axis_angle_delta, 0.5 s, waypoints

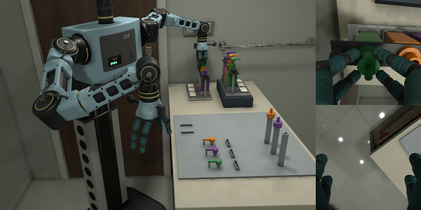R 470 -231 247, 0 0 -100, 0 100 0, 112, tips 19 -66 131, 19 66 131, -19 66 131, -19 -66 131. L 68 736 175, 0 -1 -100, 65 -76 1, 22, tips 18 19 131, 19 -19 131, -19 -19 131, -19 19 131. Base. Camera 984 -803 720, -58 69 -43, 78 63 -4

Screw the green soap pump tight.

right position: 0.0 0.0 0.0; rotation: 0.97 0.11 0.23 0.1
left position: 0.2 0.1 -0.1; rotation: 0.00 0.00 1.00 67.5; gripper: 2.2; thumb: 0.0 0.0 0.0; index: 0.0 -0.1 0.0; middle: 0.0 0.0 0.0; ring: 0.0 0.0 0.0
base: 0.0 0.0 0.0
